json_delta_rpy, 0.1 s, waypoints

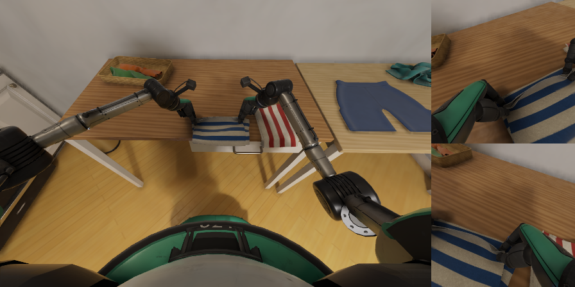R 550 -108 838, -25 38 -89, 96 0 -27, 0, tips 14 37 126, 17 51 126, 7 45 63, -10 43 56, -22 42 51. L 534 90 841, -24 -37 -90, -97 0 26, 0, tips 14 -41 126, 16 -54 126, 6 -45 63, -10 -43 56, -22 -42 51. Base. Head 0 52. Camera 112 0 1316, 54 0 -84, 0 -100 0

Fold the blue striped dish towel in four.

{"right": {"position": {"x": 3.1, "y": 0.6, "z": 4.6}, "rotation": {"roll": 0.0, "pitch": 10.2, "yaw": 0.0}, "thumb": {"thumb_x": 3.4, "thumb_y": 23.6, "thumb_z": -8.4}, "index": {"index_x": 4.0, "index_y": -20.0, "index_z": -8.1}, "middle": {"middle_x": 0.0, "middle_y": -0.2, "middle_z": 0.1}, "ring": {"ring_x": -0.1, "ring_y": 0.3, "ring_z": -0.3}, "little": {"little_x": 0.8, "little_y": -0.8, "little_z": 0.3}}, "left": {"position": {"x": 2.3, "y": 0.6, "z": 4.5}, "rotation": {"roll": -0.1, "pitch": 10.4, "yaw": 0.1}, "thumb": {"thumb_x": 2.4, "thumb_y": -22.8, "thumb_z": -8.5}, "index": {"index_x": 4.5, "index_y": 22.6, "index_z": -9.4}, "middle": {"middle_x": 0.0, "middle_y": 1.3, "middle_z": 1.4}, "little": {"little_x": 0.7, "little_y": 1.1, "little_z": 1.1}}, "base": {"forward": 0.1, "left": 0.7, "turn_left": 0.0}, "head": {"pan": 0.9, "tilt": -0.7}}
